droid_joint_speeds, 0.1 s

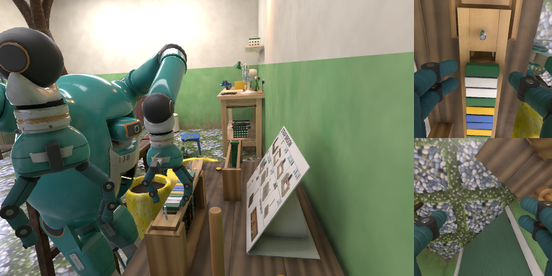R joints 80 124 -63 121 113 -84 -29, 310 -462 293, 0 0 -100, 68 74 0, 84, tips 0 -51 145, 12 50 147, -12 50 147. L joints 135 3 -104 74 -55 63 -92, 363 -201 187, 2 0 -100, -100 -4 -2, 57, tips 0 38 145, 12 -36 146, -12 -37 146. Torso joints 453. Base. Camera 589 -726 504, -21 94 -28, 98 20 -6

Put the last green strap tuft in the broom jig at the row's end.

[0.00, -0.01, 0.00, 0.00, 0.00, 0.00, 0.00, 0.33, 0.000, 0.000, 0.000, 0.000, 0.000, 0.000, 0.000, 0.000, 0.000, 0.14, 0.24, 0.14, 0.15, 0.07, 0.17, -0.03, 0.54, 0.000, 0.000, 0.000, 0.000, 0.000, 0.000, 0.000, 0.000, 0.000, 0.000, 0.000, 0.000, 0.00]
